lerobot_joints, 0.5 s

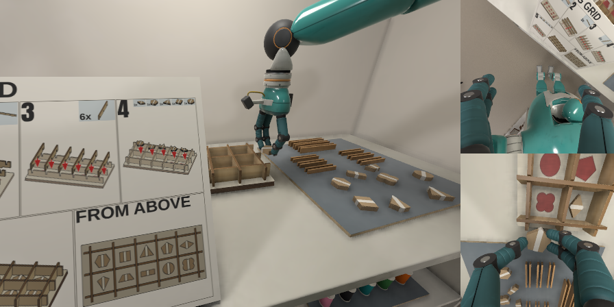R joints 55 99 -58 114 93 -70 57, 376 -428 98, 0 0 -100, 90 -43 0, 28, tips 0 -23 146, 12 22 147, -12 22 147. L joints 119 65 -52 107 -54 115 -8, 338 154 454, 0 0 -100, 0 -100 0, 126, tips 0 75 145, 12 -74 147, -12 -74 147. Torso joints 464. Base. Head -46 25. Camera 171 -66 264, 63 -65 -42, -72 -70 0
{"right_j1.pos": 55.1, "right_j2.pos": 98.6, "right_j3.pos": -57.5, "right_j4.pos": 113.9, "right_j5.pos": 92.5, "right_j6.pos": -70.0, "right_j7.pos": 57.1, "right_grip.pos": 22, "right_thumb_x.pos": 0.0, "right_thumb_y.pos": -23.3, "right_thumb_z.pos": 145.6, "right_index_x.pos": 11.5, "right_index_y.pos": 21.9, "right_index_z.pos": 146.9, "right_middle_x.pos": -11.5, "right_middle_y.pos": 21.9, "right_middle_z.pos": 146.7, "left_j1.pos": 119.3, "left_j2.pos": 65.1, "left_j3.pos": -51.9, "left_j4.pos": 107.2, "left_j5.pos": -53.6, "left_j6.pos": 115.4, "left_j7.pos": -8.1, "left_grip.pos": 100, "left_thumb_x.pos": 0.0, "left_thumb_y.pos": 75.1, "left_thumb_z.pos": 145.4, "left_index_x.pos": 11.5, "left_index_y.pos": -74.1, "left_index_z.pos": 146.5, "left_middle_x.pos": -11.5, "left_middle_y.pos": -74.1, "left_middle_z.pos": 146.5, "t1.pos": 463.8, "forward.pos": 0.0, "left.pos": 0.0, "turn_left.pos": 0.0, "pan.pos": -45.7, "tilt.pos": 25.1}

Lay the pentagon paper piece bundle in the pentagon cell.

{"right_j1.pos": 61.5, "right_j2.pos": 91.8, "right_j3.pos": -59.5, "right_j4.pos": 108.6, "right_j5.pos": 90.9, "right_j6.pos": -74.5, "right_j7.pos": 80.3, "right_grip.pos": 11, "right_thumb_x.pos": 0.0, "right_thumb_y.pos": -19.7, "right_thumb_z.pos": 144.7, "right_index_x.pos": 11.5, "right_index_y.pos": 19.7, "right_index_z.pos": 145.7, "right_middle_x.pos": -11.5, "right_middle_y.pos": 19.8, "right_middle_z.pos": 146.5, "left_j1.pos": 119.7, "left_j2.pos": 65.1, "left_j3.pos": -51.8, "left_j4.pos": 107.1, "left_j5.pos": -53.4, "left_j6.pos": 115.6, "left_j7.pos": -7.9, "left_grip.pos": 100, "left_thumb_x.pos": 0.0, "left_thumb_y.pos": 75.1, "left_thumb_z.pos": 145.4, "left_index_x.pos": 11.5, "left_index_y.pos": -74.1, "left_index_z.pos": 146.5, "left_middle_x.pos": -11.5, "left_middle_y.pos": -74.1, "left_middle_z.pos": 146.5, "t1.pos": 462.6, "forward.pos": -0.1, "left.pos": 0.0, "turn_left.pos": 0.0, "pan.pos": -45.7, "tilt.pos": 25.0}
